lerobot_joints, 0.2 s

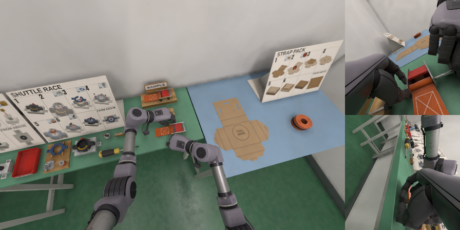R joints -11 -2 104 -137 58 82, 430 -63 5, 54 1 -84, 22 96 16, 3, tips 15 33 108, 22 57 110, 5 45 63, -12 42 56, -28 39 51. L joints 30 -8 50 -126 76 93, 536 -65 23, -3 -40 -92, -18 90 -39, 4, tips 15 -33 125, 22 -60 125, 5 -43 74, -11 -40 66, -27 -38 60. Torso joints 498. Base. Head -11 63. Camera 222 -12 741, 45 -9 -89, -19 -98 0
{"right_j1.pos": -10.8, "right_j2.pos": -1.5, "right_j3.pos": 104.4, "right_j4.pos": -137.4, "right_j5.pos": 58.3, "right_j6.pos": 82.1, "right_grip.pos": 3, "right_thumb_x.pos": 15.4, "right_thumb_y.pos": 33.1, "right_thumb_z.pos": 107.9, "right_index_x.pos": 21.7, "right_index_y.pos": 56.8, "right_index_z.pos": 109.6, "right_middle_x.pos": 5.0, "right_middle_y.pos": 44.7, "right_middle_z.pos": 63.3, "right_ring_x.pos": -11.7, "right_ring_y.pos": 42.1, "right_ring_z.pos": 56.3, "right_little_x.pos": -27.6, "right_little_y.pos": 39.3, "right_little_z.pos": 51.3, "left_j1.pos": 29.6, "left_j2.pos": -8.4, "left_j3.pos": 49.9, "left_j4.pos": -125.7, "left_j5.pos": 75.5, "left_j6.pos": 92.9, "left_grip.pos": 4, "left_thumb_x.pos": 14.6, "left_thumb_y.pos": -33.0, "left_thumb_z.pos": 124.6, "left_index_x.pos": 21.6, "left_index_y.pos": -60.1, "left_index_z.pos": 125.4, "left_middle_x.pos": 5.0, "left_middle_y.pos": -43.3, "left_middle_z.pos": 74.3, "left_ring_x.pos": -11.3, "left_ring_y.pos": -40.1, "left_ring_z.pos": 65.8, "left_little_x.pos": -27.1, "left_little_y.pos": -37.8, "left_little_z.pos": 59.7, "t1.pos": 498.3, "forward.pos": 0.0, "left.pos": 0.0, "turn_left.pos": 0.0, "pan.pos": -10.8, "tilt.pos": 63.0}

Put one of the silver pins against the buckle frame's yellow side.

{"right_j1.pos": -10.7, "right_j2.pos": -1.6, "right_j3.pos": 104.4, "right_j4.pos": -137.4, "right_j5.pos": 58.3, "right_j6.pos": 82.1, "right_grip.pos": 0, "right_thumb_x.pos": 15.4, "right_thumb_y.pos": 33.6, "right_thumb_z.pos": 107.4, "right_index_x.pos": 21.7, "right_index_y.pos": 56.3, "right_index_z.pos": 109.1, "right_middle_x.pos": 5.0, "right_middle_y.pos": 44.8, "right_middle_z.pos": 63.3, "right_ring_x.pos": -11.5, "right_ring_y.pos": 41.3, "right_ring_z.pos": 56.7, "right_little_x.pos": -27.2, "right_little_y.pos": 38.8, "right_little_z.pos": 51.9, "left_j1.pos": 29.5, "left_j2.pos": -8.4, "left_j3.pos": 49.9, "left_j4.pos": -125.7, "left_j5.pos": 75.6, "left_j6.pos": 92.9, "left_grip.pos": 4, "left_thumb_x.pos": 14.9, "left_thumb_y.pos": -33.0, "left_thumb_z.pos": 124.6, "left_index_x.pos": 21.4, "left_index_y.pos": -60.0, "left_index_z.pos": 125.3, "left_middle_x.pos": 5.0, "left_middle_y.pos": -43.1, "left_middle_z.pos": 74.9, "left_ring_x.pos": -11.3, "left_ring_y.pos": -40.2, "left_ring_z.pos": 65.8, "left_little_x.pos": -27.1, "left_little_y.pos": -37.9, "left_little_z.pos": 59.7, "t1.pos": 498.3, "forward.pos": 0.0, "left.pos": 0.0, "turn_left.pos": 0.0, "pan.pos": -10.8, "tilt.pos": 63.0}
